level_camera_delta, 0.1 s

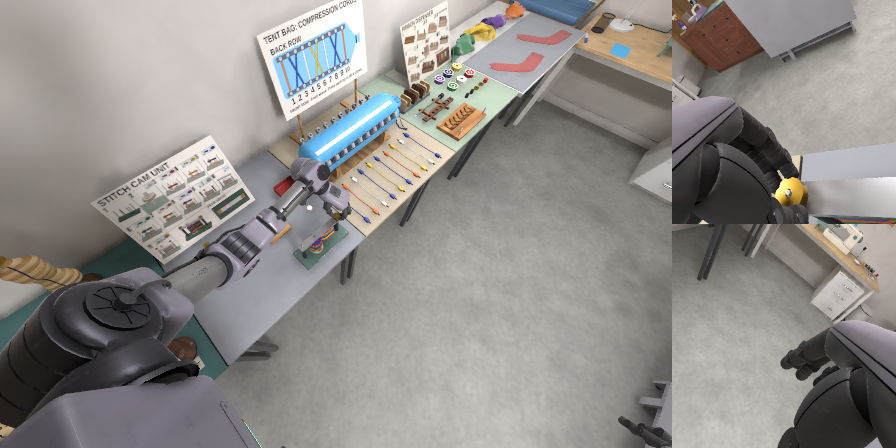R 509 587 -156, 0 100 0, 71 0 71, 96, tips 15 -12 123, 26 105 124, 5 106 125, -16 106 122, -40 102 103. L 2 788 454, 0 100 0, -96 0 27, 19, tips 15 -29 124, 22 -63 125, 5 -62 125, -12 -43 56, -28 -40 51. Base. Head 45 62. Camera 916, 0 88 47, 100 0 0

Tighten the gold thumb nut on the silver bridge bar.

R500500500 L501500500499532500485t501489497i499508498m500504499r500500500l500501501 B500500500 E501499
